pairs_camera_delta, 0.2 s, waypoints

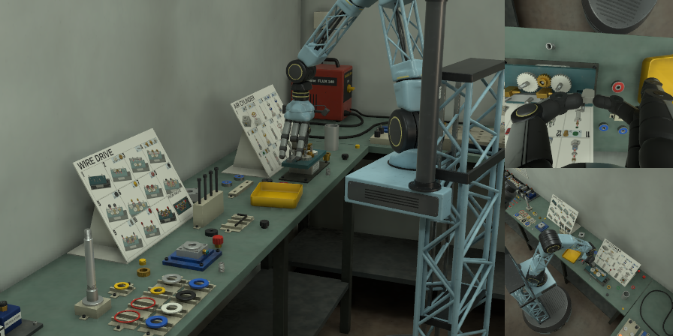R 168 -71 2665, 0 96 28, -37 26 -89, 16, tips 0 -22 157, 30 103 173, 0 17 159, -30 100 175. Base. Camera 809, -1 -96 -28

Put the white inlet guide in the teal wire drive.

position x=-8 y=+1 z=+26 rotation rx=+0.3 ry=+0.5 rz=-0.2 grip=-14 thumb thumb_x=+0 thumb_y=+7 thumb_z=-4 index index_x=+0 index_y=+4 index_z=-3 middle middle_x=+0 middle_y=-12 middle_z=-6 ring ring_x=+0 ring_y=+0 ring_z=+0 | base forward=+0 left=+0 turn_left=+0.0
